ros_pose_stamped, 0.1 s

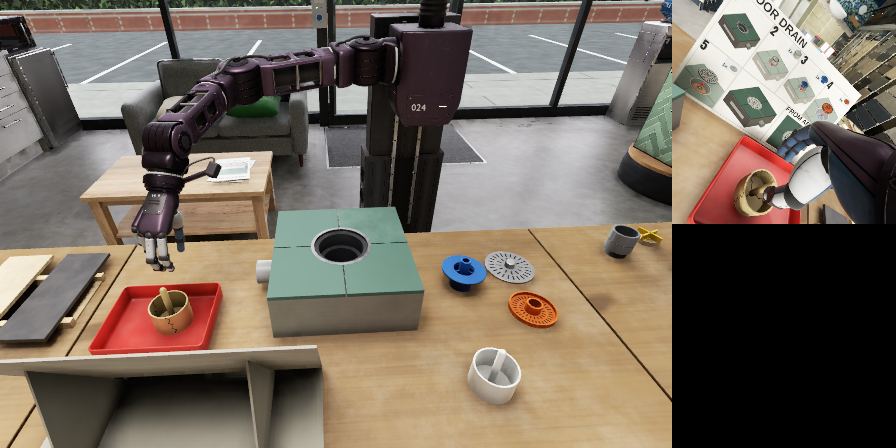R 505 -566 152, 0 -1 -100, 98 -20 0, 40, tips 12 13 105, 20 65 105, 5 66 105, -9 34 55, -18 33 50. Base. Camera 1027 -313 567, -82 6 -57, 8 100 -1
pose: {position: {x: 0.5051, y: -0.5661, z: 0.1518}, orientation: {x: 0.776, y: 0.631, z: -0.002, w: 0.003}}
gripper: {position: 0.0396}
thumb: {thumb_x: 0.0120, thumb_y: 0.0132, thumb_z: 0.1047}
index: {index_x: 0.0200, index_y: 0.0653, index_z: 0.1052}
middle: {middle_x: 0.0053, middle_y: 0.0656, middle_z: 0.1054}
ring: {ring_x: -0.0086, ring_y: 0.0340, ring_z: 0.0554}
little: {little_x: -0.0181, little_y: 0.0328, little_z: 0.0501}
base: {forward: 0.0000, left: 0.0000, turn_left: 0.000}

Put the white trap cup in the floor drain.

pose: {position: {x: 0.5043, y: -0.5260, z: 0.1643}, orientation: {x: 0.759, y: 0.651, z: 0.002, w: -0.001}}
gripper: {position: 0.0398}
thumb: {thumb_x: 0.0121, thumb_y: 0.0130, thumb_z: 0.1047}
index: {index_x: 0.0200, index_y: 0.0651, index_z: 0.1053}
middle: {middle_x: 0.0053, middle_y: 0.0657, middle_z: 0.1054}
ring: {ring_x: -0.0087, ring_y: 0.0340, ring_z: 0.0555}
little: {little_x: -0.0173, little_y: 0.0328, little_z: 0.0494}
base: {forward: 0.0000, left: -0.0002, turn_left: 0.000}
